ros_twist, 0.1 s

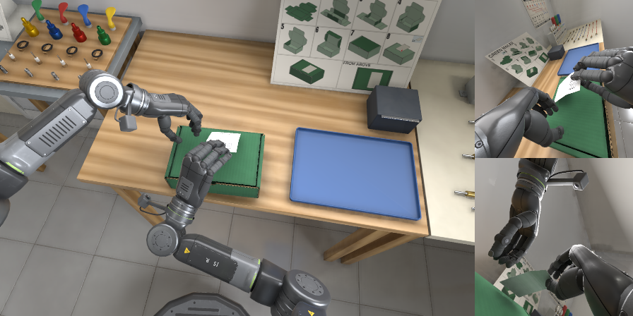R 531 -85 957, 78 -57 -23, 29 1 96, 7, tips 16 34 124, 21 56 125, 4 56 125, -12 51 120, -27 55 109. L 588 -1 923, -16 -20 -97, -51 86 -9, 30, tips 15 -24 124, 21 -69 125, 4 -69 125, -12 -70 122, -27 -72 110. Base. Camera 213 -151 1528, 46 3 -89, 4 -100 -1

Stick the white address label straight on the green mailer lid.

right_twist: {linear: {x: -0.006, y: -0.006, z: -0.001}, angular: {x: 0.00, y: 0.00, z: 0.00}}
right_gripper: {position: 0.008}
right_thumb: {thumb_x: 0.000, thumb_y: 0.000, thumb_z: 0.000}
right_index: {index_x: 0.000, index_y: 0.000, index_z: 0.000}
right_middle: {middle_x: 0.000, middle_y: 0.000, middle_z: 0.000}
right_ring: {ring_x: 0.000, ring_y: 0.000, ring_z: 0.000}
right_little: {little_x: 0.000, little_y: 0.000, little_z: 0.000}
left_twist: {linear: {x: 0.003, y: -0.003, z: 0.000}, angular: {x: 0.00, y: 0.00, z: 0.00}}
left_gripper: {position: 0.031}
left_thumb: {thumb_x: 0.000, thumb_y: 0.000, thumb_z: 0.000}
left_index: {index_x: 0.000, index_y: 0.000, index_z: 0.000}
left_middle: {middle_x: 0.000, middle_y: 0.000, middle_z: 0.000}
left_ring: {ring_x: 0.000, ring_y: 0.000, ring_z: 0.000}
left_little: {little_x: 0.000, little_y: 0.000, little_z: 0.000}
cmd_vel: {linear: {x: 0.000, y: 0.000}, angular: {z: 0.00}}
